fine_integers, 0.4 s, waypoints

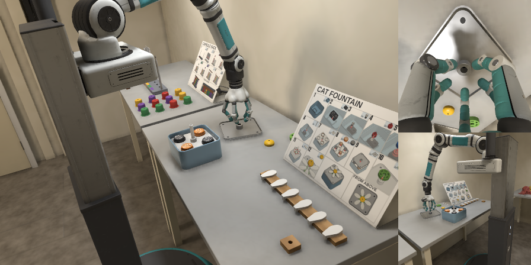R 585 149 61, 0 0 -100, 84 -54 0, 53, tips 0 -34 146, 32 -10 146, 20 28 147, -20 28 146, -32 -10 146. Base. Camera -122 -983 686, 36 82 -45, 87 -46 -14
58534,14854,6113,27532,15043,-28,5262,0,-3445,14611,3249,-1035,14641,2048,2768,14669,-1961,2782,14646,-3241,-1033,14638,0,0,0

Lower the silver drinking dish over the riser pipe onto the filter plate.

58391,14885,4271,27525,15055,-24,4396,0,-3150,14661,2899,-935,14641,1798,2418,14669,-1811,2432,14646,-2891,-933,14638,2,6,0
